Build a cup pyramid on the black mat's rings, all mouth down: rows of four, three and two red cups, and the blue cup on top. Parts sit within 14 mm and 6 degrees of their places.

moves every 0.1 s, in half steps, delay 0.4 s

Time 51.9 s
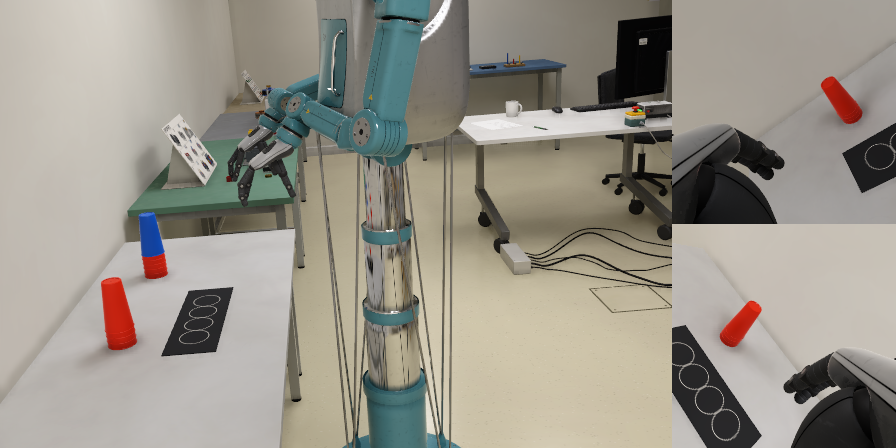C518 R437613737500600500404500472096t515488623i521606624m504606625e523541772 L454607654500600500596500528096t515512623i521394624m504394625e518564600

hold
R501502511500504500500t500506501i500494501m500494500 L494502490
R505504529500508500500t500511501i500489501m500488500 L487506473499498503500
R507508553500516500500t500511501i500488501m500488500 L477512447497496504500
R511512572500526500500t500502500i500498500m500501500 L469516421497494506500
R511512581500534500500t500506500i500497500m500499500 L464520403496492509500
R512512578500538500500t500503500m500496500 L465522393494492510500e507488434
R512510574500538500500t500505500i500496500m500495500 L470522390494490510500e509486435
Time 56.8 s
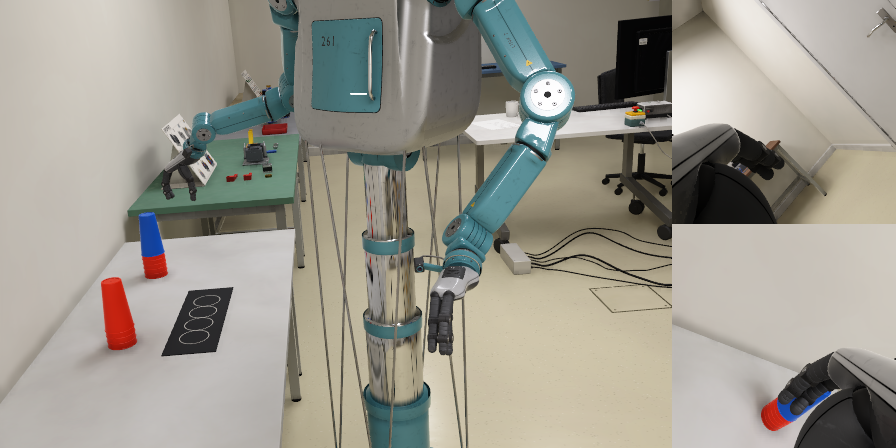C518 R380624733500600500411500546071t515504624i521590626m504590625e471554722 L537632497485587452526550583096t515512623i521394624m504394625e594549562

B506510547
R500500500 B505508539
L498500501500500500500 B503506529
B502504519
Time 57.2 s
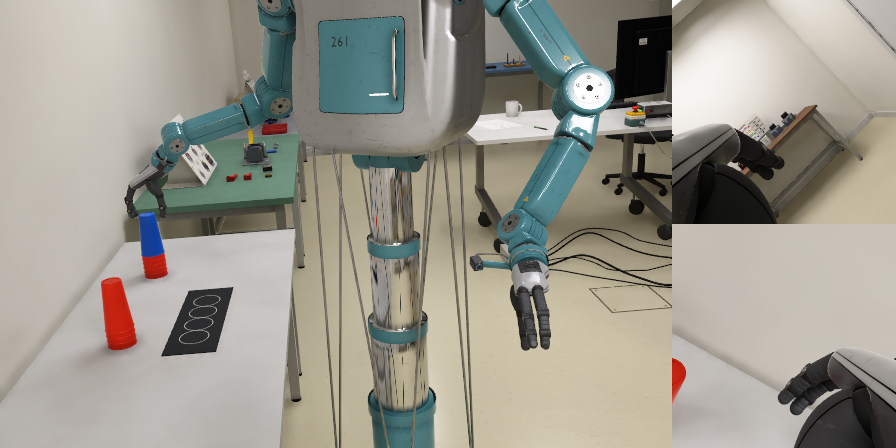C518 R367624693500600500403500526071t515504624i521590626m504590625e459554702 L571632497496587450508550586096t515512623i521394624m504394625e613549572

B501501508
hold
hold
hold
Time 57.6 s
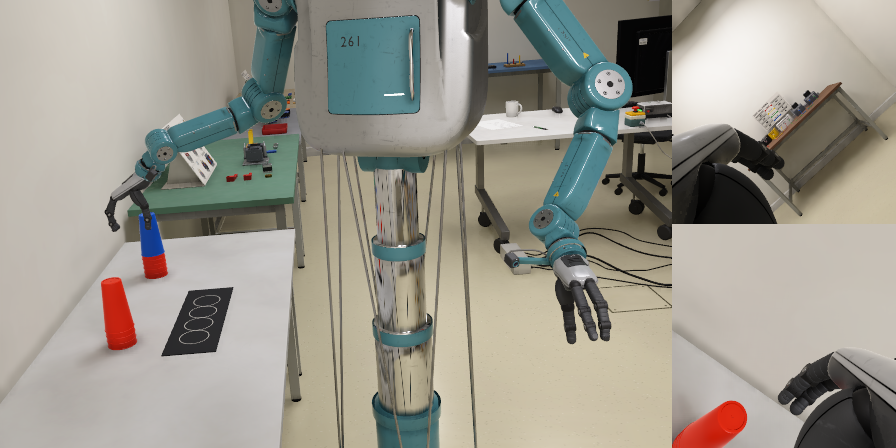C518 R364624670500600500401500514071t515504624i521590626m504590625e454554690 L590632499502587450497550587096t515512623i521394624m504394625e622549580

hold
hold
hold
hold
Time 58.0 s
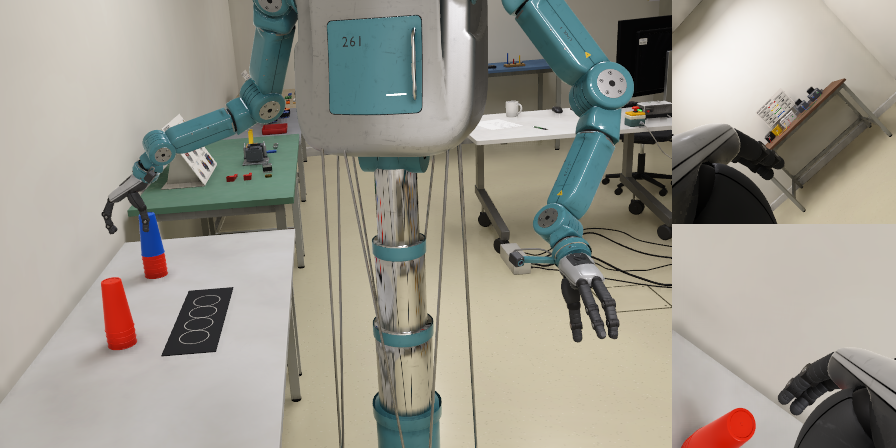C518 R363624667500600500401500512071t515504624i521590626m504590625e453554689 L592632500503587450496550586096t515512623i521394624m504394625e623549581

Re500508504 Le509504500
R500498500 L500498500
Re502516508 Le517508502
Re503518510 Le519510501
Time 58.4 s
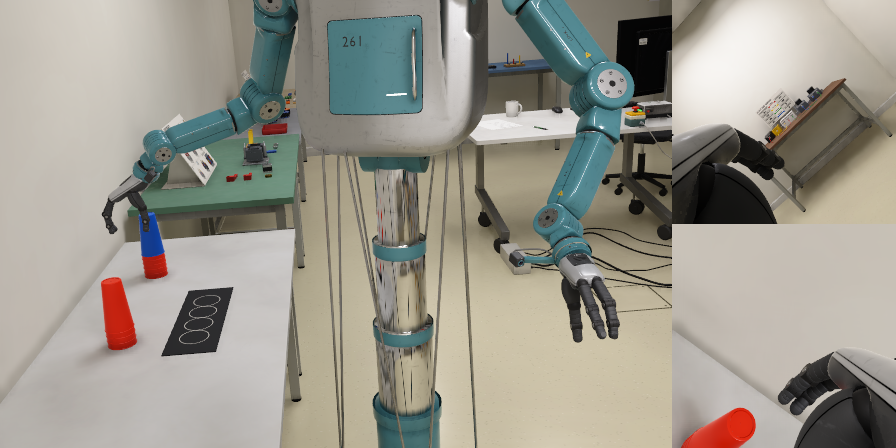C518 R363624667500600500401500512071t515504624i521590626m504590625e453554689 L592632500503587450496550586096t515512623i521394624m504394625e623549581

Re502522512 Le521512500
Re501520511 Le520512498
Re501524511 Le522512499
Re501526513 Le522514499
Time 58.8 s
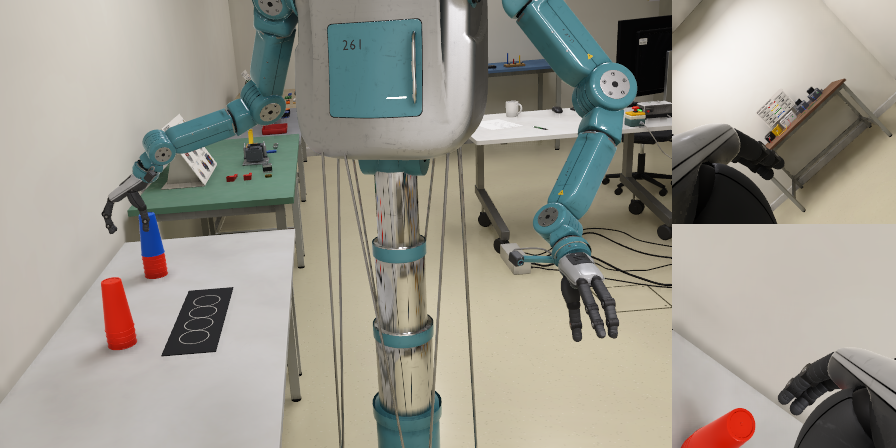C518 R363624667500600500401500512071t515504624i521590626m504590625e453556689 L592632500503587450496550586096t515512623i521394624m504394625e625550581

Re501528513 Le524516498
Re499530514 Le523516496
Re499532514 Le525516495
Re498532513 Le524516493
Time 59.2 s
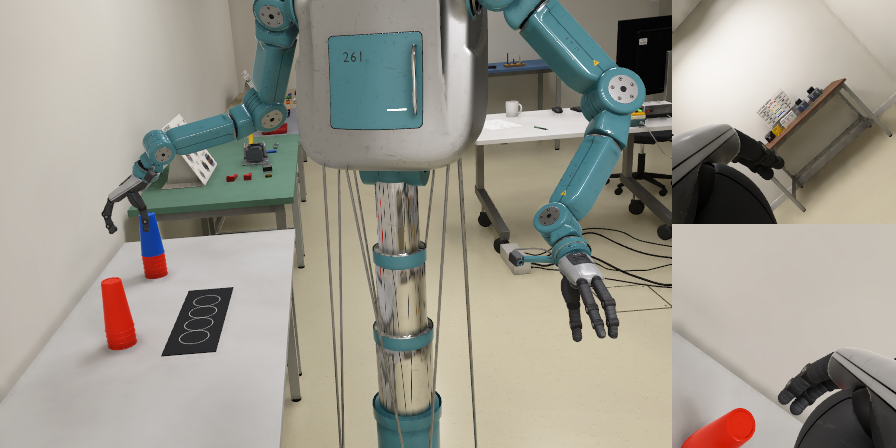C518 R363624667500600500401500512071t515504624i521590626m504590625e454561692 L592632500503587450496550587096t515512623i521394624m504394625e629553581

Re498532513 Le522516494
Re495530512 Le520516495
Re495530512 Le519514494
Re494530510 Le518514492
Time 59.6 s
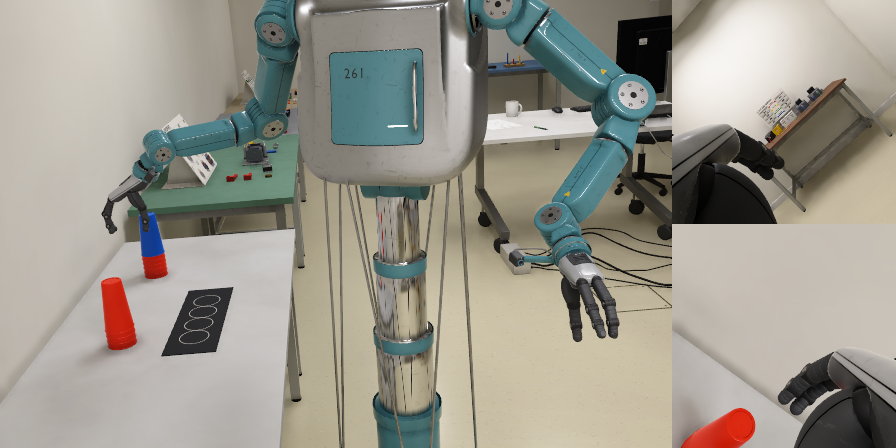C518 R363624667500600500401500512071t515504624i521590626m504590625e454567695 L592632500503587450496550586096t515512623i521394624m504394625e634556580

Re494530510 Le517514493
Re494530510 Le517514493
Re493530508 Le517512493
Re493530508 L500500500e516512491
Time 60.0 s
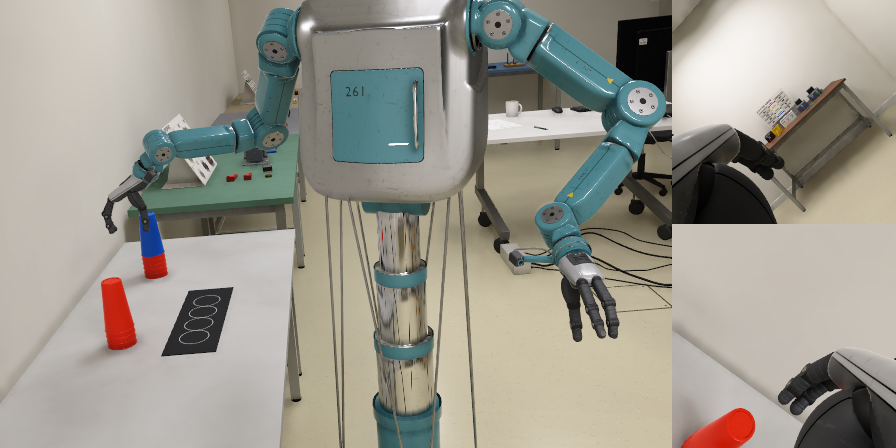C518 R363624667500600500401500512071t515504624i521590626m504590625e453574697 L592632500503587450496550587096t515512623i521394624m504394625e639560579

Re492530509 Le514512492
Re491530508 Le513512490
Re491530508 Le513510490
Re491530508 Le512508489
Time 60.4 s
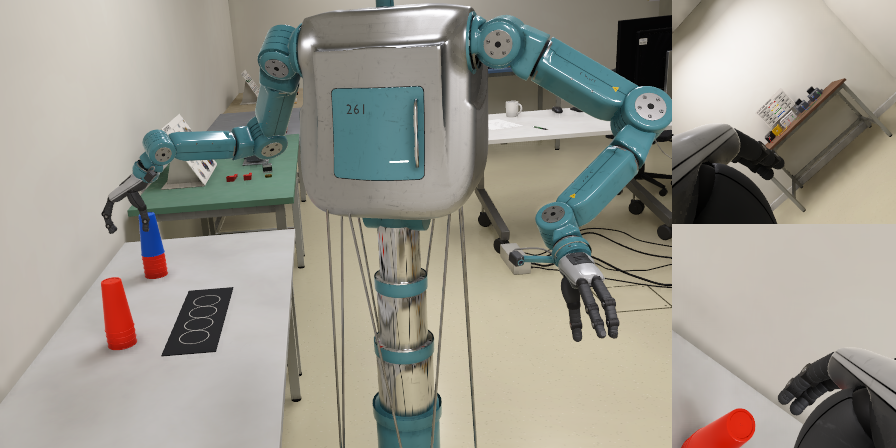C518 R363624667500600500401500512071t515504624i521590626m504590625e452580699 L592632500502587450496550587096t515512623i521394624m504394625e642562577

Re490530506 Le510508490
Re490526506 Le508506491
Re491520505 L500502500e507504492
Re492516502 Le505504493
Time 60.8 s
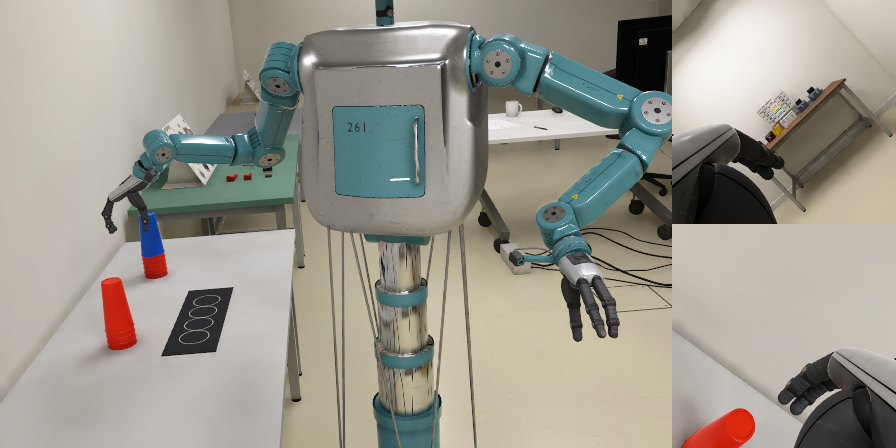C518 R363624667500600500401500512071t515504624i521590626m504590625e450586701 L592632500503587450496550586096t515512623i521394624m504394625e645565575

R500502500e494514501 Le504504495
Re496512500
L500502500
Re498506501 Le501502497
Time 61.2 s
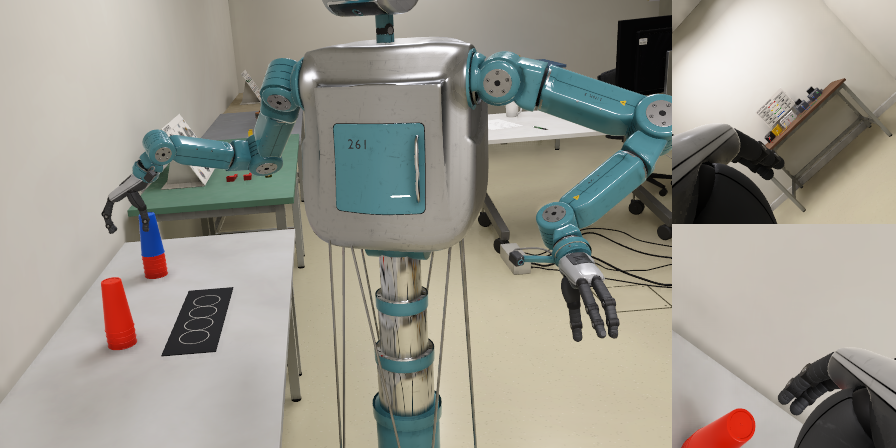C518 R363624667500600500401500512071t515504624i521590626m504590625e448592702 L592632500503587450496550586096t515512623i521394624m504394625e647566573

hold
hold
hold
hold
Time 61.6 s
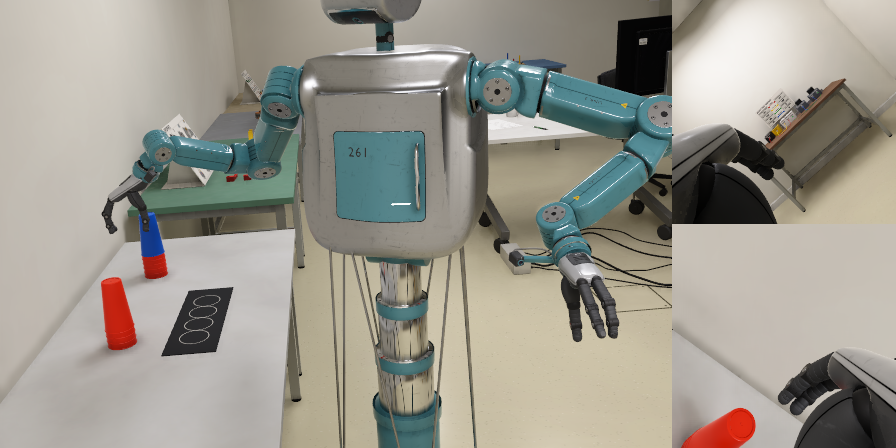C518 R363624667500600500401500512071t515504624i521590626m504590625e448594702 L592632500503587450496550586096t515512623i521394624m504394625e648566572

R490514503
R480526505
R466544505
R454558508
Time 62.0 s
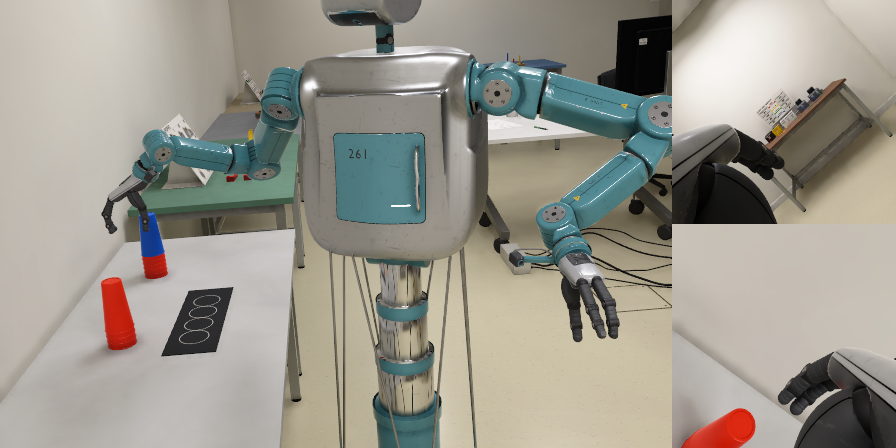C518 R363624667500600500401500512071t515504624i521590626m504590625e447595703 L592632500503587450496550586096t515512623i521394624m504394625e648566572

R446570510
R444574511
R450576510
R458570507
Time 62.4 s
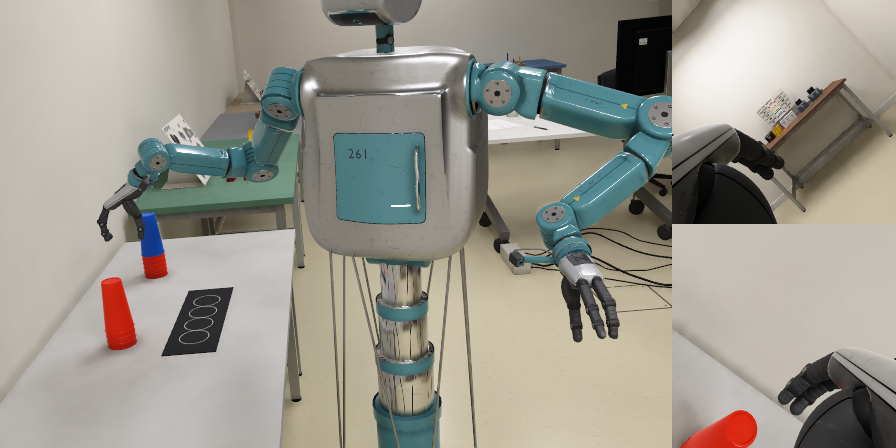C518 R358631668500600500401500512071t515504624i521590626m504590625e446596701 L592632500503587450496550586096t515512623i521394624m504394625e648566572

R475554505
R488536502
R496518500
R498508501
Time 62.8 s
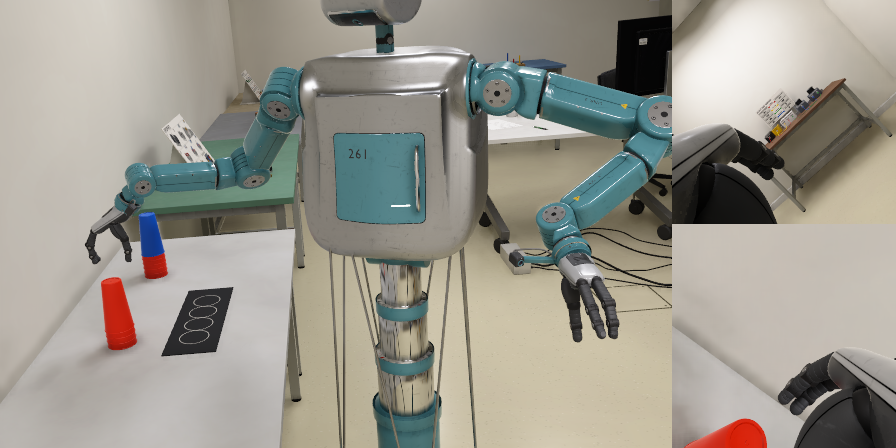C518 R347646670501600500401501512071t515504624i521590626m504590625e440598696 L592632500503587450496550586096t515512623i521394624m504394625e648566572

hold
R500500500
hold
R500506500t500505500i500496500m500495500
